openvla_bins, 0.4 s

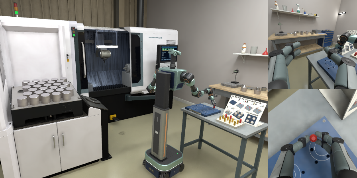R 1136 227 2540, 37 91 17, -6 21 -97, 11, tips 0 -14 145, 12 15 146, -12 14 146. L 760 -84 2772, 100 1 1, 1 26 -97, 66, tips 0 42 145, 12 -41 147, -12 -41 147. Base. Camera 926, 2 -97 -25

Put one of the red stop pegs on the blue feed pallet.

127 135 130 128 128 128 0 128 128 128 128 128 128 128 128 128 128 128 128 128 128 128 135 128 128 128 128 128 128 128 128 128 128 128 128
